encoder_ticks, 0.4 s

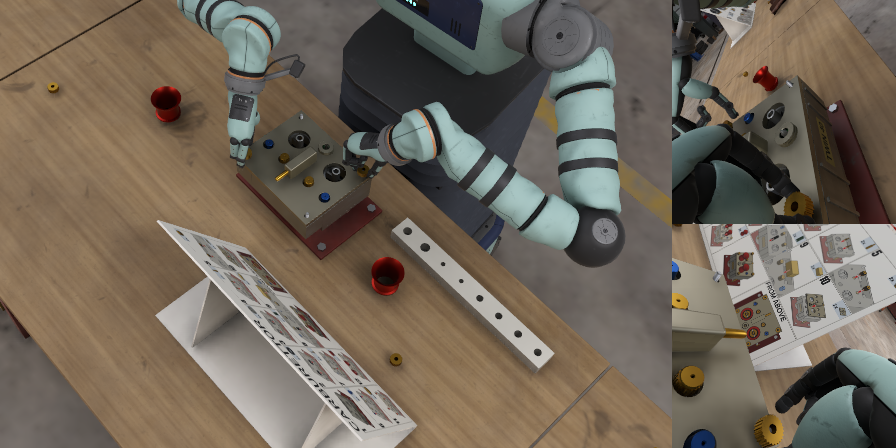R joints 50 44 -36 126 77 -107 75, 461 -99 923, 0 0 -100, 89 46 0, 20, tips 12 16 104, 13 62 105, 5 36 62. L joints 56 56 -47 136 92 -80 34, 354 68 924, 0 0 -100, -29 96 0, 8, tips 12 -23 105, 14 -49 106, 5 -38 57. Torso joints 220. Base. Camera 1057 512 2143, -42 -29 -86, -65 76 6
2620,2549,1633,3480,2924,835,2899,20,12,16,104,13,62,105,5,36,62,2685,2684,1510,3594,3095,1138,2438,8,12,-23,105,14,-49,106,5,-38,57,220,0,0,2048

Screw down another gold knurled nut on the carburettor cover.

2619,2549,1633,3480,2923,835,2898,21,13,16,104,13,62,105,5,37,62,2685,2684,1510,3594,3095,1138,2438,0,9,-38,102,18,-36,102,5,-38,58,220,0,0,2048
